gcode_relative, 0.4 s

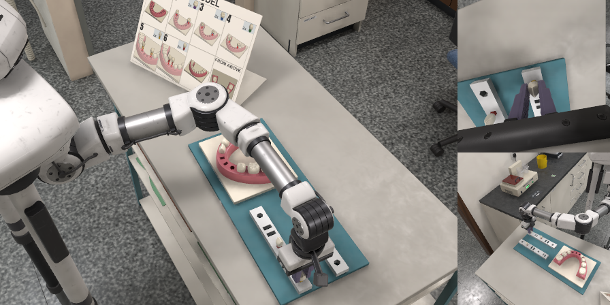R 493 -525 50, 0 0 -100, -95 32 0, 17. Base. Camera -6 -826 1121, 45 48 -76, 72 -70 -1

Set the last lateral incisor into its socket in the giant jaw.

G91 G1 X0.0 Y0.1 Z27.0 A0.0 B0.0 C0.0 S14.1
